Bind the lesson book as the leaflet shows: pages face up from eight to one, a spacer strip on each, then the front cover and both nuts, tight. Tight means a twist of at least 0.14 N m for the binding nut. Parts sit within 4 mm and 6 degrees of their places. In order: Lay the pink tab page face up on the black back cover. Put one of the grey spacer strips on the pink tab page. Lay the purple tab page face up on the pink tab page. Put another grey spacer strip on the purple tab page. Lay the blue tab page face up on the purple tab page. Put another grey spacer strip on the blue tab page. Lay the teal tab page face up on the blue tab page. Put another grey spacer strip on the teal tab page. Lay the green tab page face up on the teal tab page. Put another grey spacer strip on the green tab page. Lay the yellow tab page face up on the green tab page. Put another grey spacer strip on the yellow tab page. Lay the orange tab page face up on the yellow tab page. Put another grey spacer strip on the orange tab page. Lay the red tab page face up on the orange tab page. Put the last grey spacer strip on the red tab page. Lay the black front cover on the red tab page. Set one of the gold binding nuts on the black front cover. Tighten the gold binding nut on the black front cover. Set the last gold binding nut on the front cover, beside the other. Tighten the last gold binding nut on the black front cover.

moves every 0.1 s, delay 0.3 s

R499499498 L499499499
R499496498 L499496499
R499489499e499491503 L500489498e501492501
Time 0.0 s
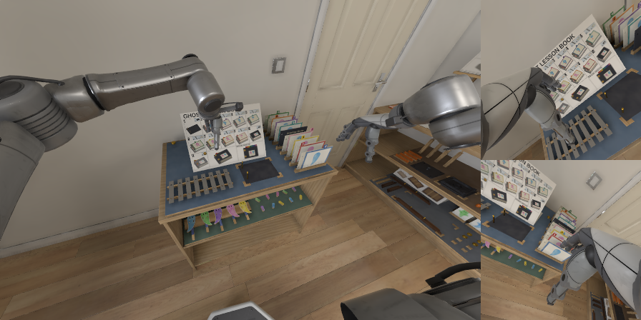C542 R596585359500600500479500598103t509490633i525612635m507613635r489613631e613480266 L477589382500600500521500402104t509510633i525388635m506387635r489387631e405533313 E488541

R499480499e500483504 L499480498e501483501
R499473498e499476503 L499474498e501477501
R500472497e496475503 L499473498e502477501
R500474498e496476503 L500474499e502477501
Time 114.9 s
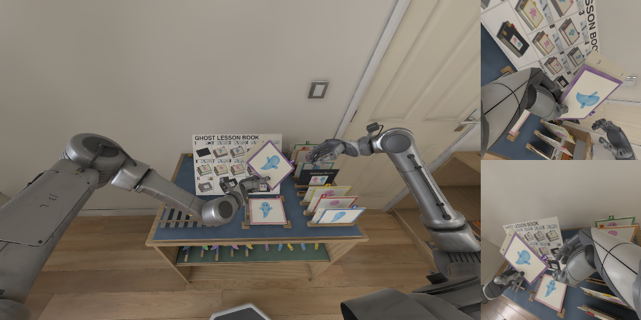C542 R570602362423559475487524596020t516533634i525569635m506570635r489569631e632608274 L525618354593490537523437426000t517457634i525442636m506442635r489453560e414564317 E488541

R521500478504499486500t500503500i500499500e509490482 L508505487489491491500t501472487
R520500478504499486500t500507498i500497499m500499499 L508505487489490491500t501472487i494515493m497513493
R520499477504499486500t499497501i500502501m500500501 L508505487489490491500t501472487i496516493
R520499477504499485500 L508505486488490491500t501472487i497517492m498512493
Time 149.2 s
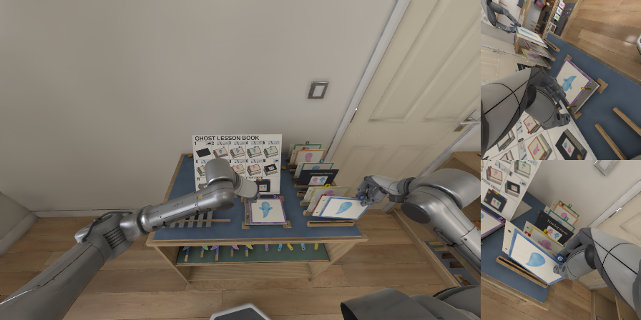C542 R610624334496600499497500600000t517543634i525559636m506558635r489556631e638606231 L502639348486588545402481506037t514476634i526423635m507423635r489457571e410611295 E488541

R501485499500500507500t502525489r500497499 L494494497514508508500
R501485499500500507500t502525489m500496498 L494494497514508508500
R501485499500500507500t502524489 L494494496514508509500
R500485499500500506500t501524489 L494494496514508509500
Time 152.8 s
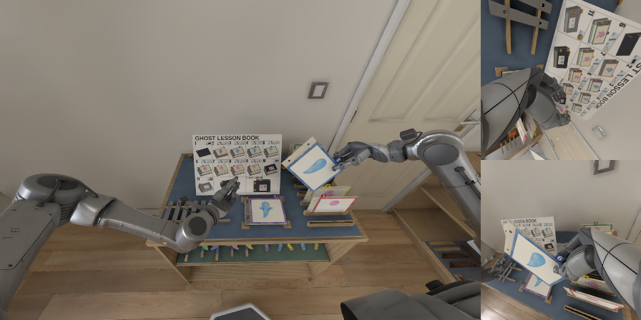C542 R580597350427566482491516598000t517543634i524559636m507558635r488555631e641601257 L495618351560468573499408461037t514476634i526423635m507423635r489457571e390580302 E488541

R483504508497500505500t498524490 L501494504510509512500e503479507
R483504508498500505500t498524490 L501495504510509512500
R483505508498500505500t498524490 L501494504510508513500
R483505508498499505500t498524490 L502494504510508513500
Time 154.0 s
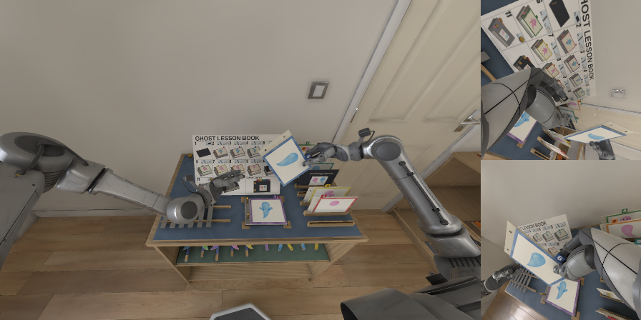C542 R559603361416548474485525596000t517543634i524559636m507558635r489555631e632610272 L499613355593486534519440422037t514476634i526423635m507423635r489457571e392557308 E488541

R486503506498500504500t498524490e491507511 L503495503508506510500
R488503505498500503500t497524490r500498499 L505495502507506509500
R490504504498500503500t497524490 L508498502505505508500
R492500504499500502500t497524490 L512495504504503505500
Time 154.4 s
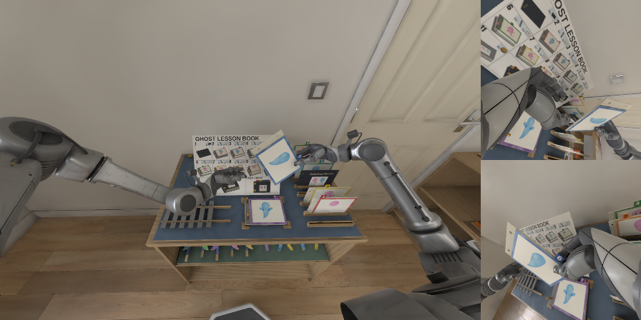C542 R553607365413541472482527595000t517543634i524559636m507558635r489555630e628614276 L501613356598498521518454413037t514476634i526423635m507423635r489457571e395550310 E488541

R493501502499500502500t497523490 L514499502502502503500
R495500501t497523490 L513499500
R497500500500500501500t497523490 L509499499
R498499499t497523490 L504499499
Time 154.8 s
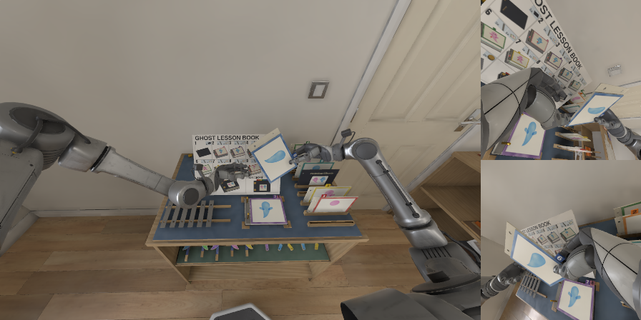C542 R549606367412537471481529594000t517543634i524559636m507558635r489556630e625615279 L505611358599506516517462409037t514476634i526423635m507423635r489457571e399543312 E488541

Rt497523490
Rt497523490
Rt497523490
Rt497523490 L501500498t500498500i500501500m500501500
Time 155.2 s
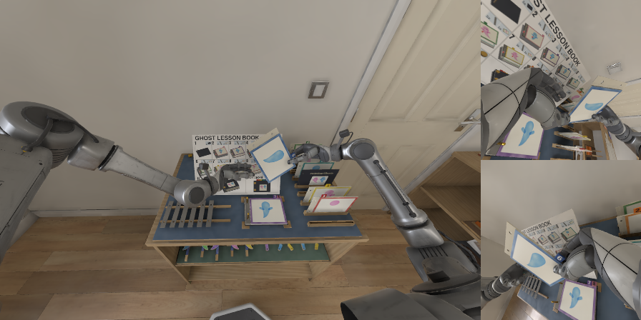C542 R548607367412536470480529594000t517543634i524559636m507558635r489556630e624615280 L509611358599507515516462409037t514476634i526423635m507423635r489457571e402544313 E488541

Rt497523490 L505502498t500493499i499503499m500503499r500500499
Rt497523490 L511504498499499499500t500498500i500502500m500502500r500500501
Rt497523490 L516506498t500497500m500501500r501500500
Rt497523490 L520507498498498499500t500501501r500500501e521508508
Rt496523490r500498499 L521507498t500501500
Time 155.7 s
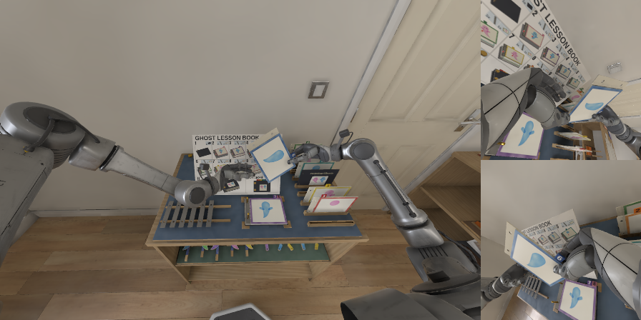C542 R548607367412536471481529594000t517543634i524559636m507558635r489556630e624615280 L509612358599507515516462409033t515473634i526424635m507424635r489457571e403544314 E488541

Rt496523490 L520505499t500496499i499503500m500503500r499500499
Rt496523490 L518501500t500499500i500501500m500501500r499500500
Rt496523490 L515500500t500501500r500500501
Rt496523490 L512500500t500497500i500502500m500501500r501500500
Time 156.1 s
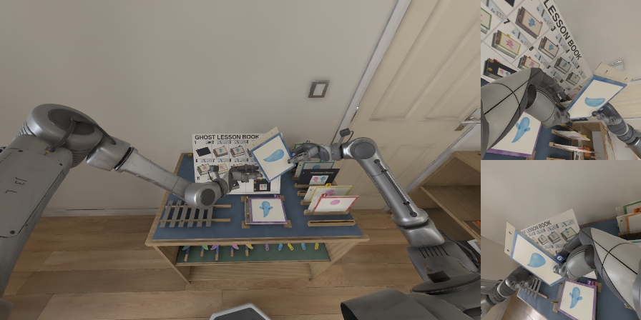C542 R548605367412536471481529594000t517543634i524559636m507558635r489556630e624615280 L517613358598506517518459410031t515472634i526425635m507425635r489457571e410546317 E488541

Rt496523490 L509500500t500500501i500501500m500501500
Rt496523490 L507499500t500501500m500500501
Rt496523490 L504499500t500496499i500503499m500502499r500500499
Rt496523490 Lt500499500i500501500m500501500r499500500
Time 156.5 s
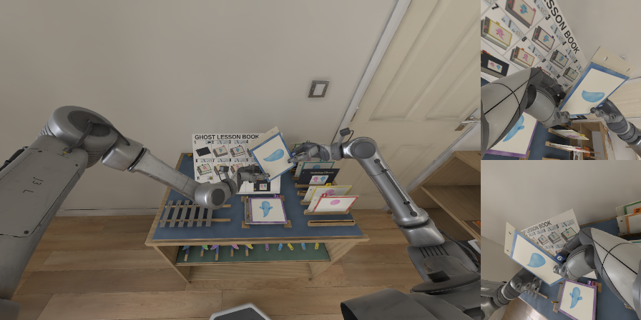C542 R548605367412536471481529594000t517543634i524559636m507558635r489556630e624615280 L524614359598506517518459410028t515471634i526426635m507426635r489457572e416548319 E488541

Rt496523490 Lt500499500
Rt496523490 Lt500496499i500502500m500502500r500500499
Rt496523490 Lt501492498i499504499m500505499r500500497
Rt496523490 Lt500499500i500502500m500502500r500500501
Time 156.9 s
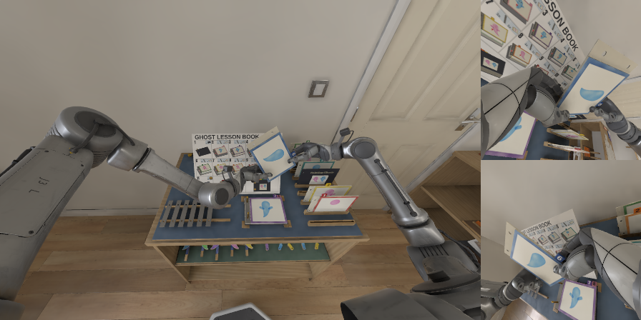C542 R548605367412536471481529594000t517543634i524559636m507558635r489556630e624615280 L526614359598506517518460410024t515468634i526429635m507428635r489457571e418548319 E488541

Rt496523490m499498499 Lt500500502i500503501m500504501r500500502
Rt496523490 Lt500501502m500503501
Rt495523490 Lt500497500i500505500m500505500
Rt495523490 Lt501494500i500506500m500506500
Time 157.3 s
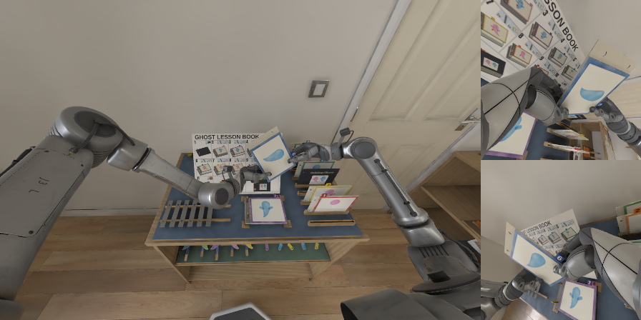C542 R548605367412536471481529594000t517543634i524559636m507558635r489556630e624615280 L526614359598506517518460410017t516464633i525431635m507431635r489457570e418548319 E488541

Rt495523490r500498499 Li500506500m500505500
Rt495523490 Lt501496500i500506500m500505500
Rt495523490 Lt501495500i500507500m500506500
Rt495523490 Lt500499500m500506500
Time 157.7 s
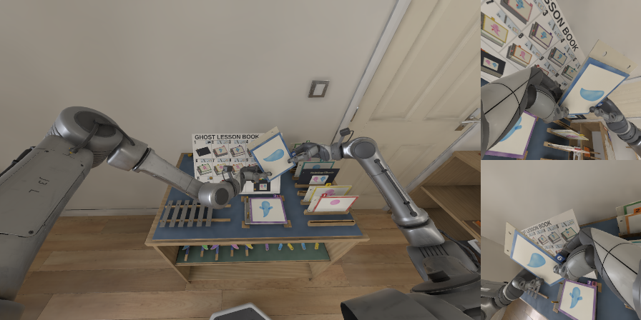C542 R548605367412536471481529594000t517543634i524559636m506558635r489556630e624615280 L526614359598506517518460410007t517461635i526437636m507438636r489457571e418548319 E488541

Rt495523490 Lt501492497i499504498m500502498r500500499
Rt495523490 Lt502484494i498505496m500504496r500500497
Rt495523490 Lt503478491i498507495m499506495
Rt495523490 Lt502481493i498509496r500500497
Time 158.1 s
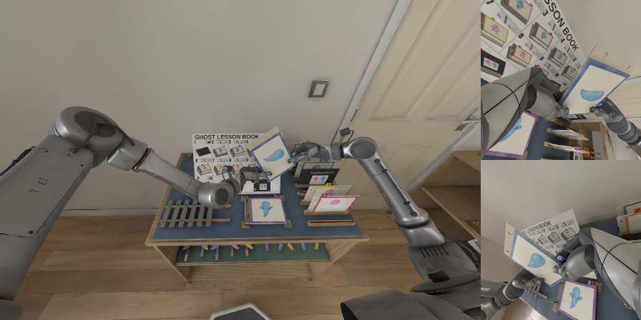C542 R548605367412536471481529594000t517543634i524559636m506558635r489556630e624615280 L526614359598506517518460410002t517461635i526443637m507443637r489457571e418548319 E488541

Rt494523490 Lt502482493i498510496m499509496r500500497
Rt494523490r500498499 Lt502483493r500500497
Rt494523490 Lt502483493r500499497
Rt494523490 Lt502483493r500499497
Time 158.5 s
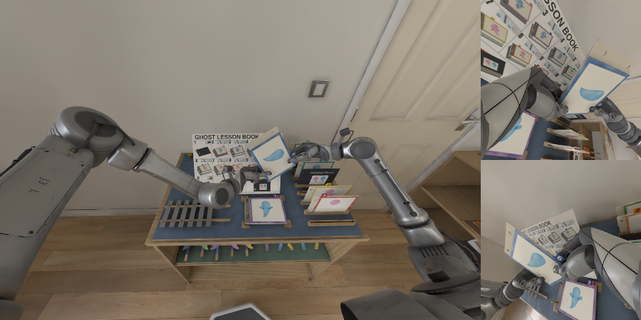C542 R548605367412536471481529594000t517543634i524559636m506558635r489556630e624615280 L526614359598506517518460410000t517457634i526441635m506441635r489456567e418548319 E488541

Rt497512496i499492497m500499500r500499500 Lt502482493r500499497
Rt500501500i500499500m500499500r500500501 Lt502482493r500499497
Rt500499500i500501500m500501500r500501500 Lt502482493
Lt502482493r500499498
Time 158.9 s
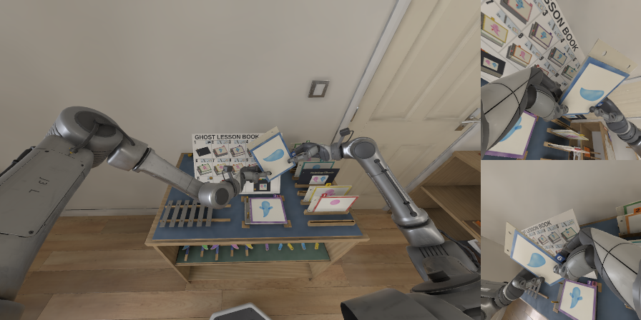C542 R548605367412536471481529594000t517543634i524559636m506558635r489556630e624615280 L526614359598506517518460410000t517458634i526441635m507441635r489455563e418548319 E488541

Rt500500499i500500499m500502499r500502499 Lt502482493m499508496r500499499
Rt500499500i500501500m500502500r500502500 Lt502482493
Rt499496499i499505499m500505500r500506500 Lt501482493
Rt499491500i500510500m500508501r500510501 Lt501482493
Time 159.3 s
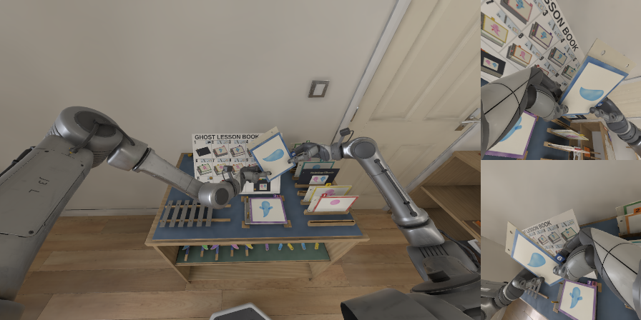C542 R548605367412536471481529594003t517541634i524561636m506559635r489557631e624615280 L526614359598506517518460410000t517457634i526441635m507442635r489454561e418548319 E488541

Rt499491500i501509499m500509500r500510501 Lt501482493
Ri501505500r500507501 Lt501482493
R499499499t500498500i501501500 Lt501482493
Lt501482493
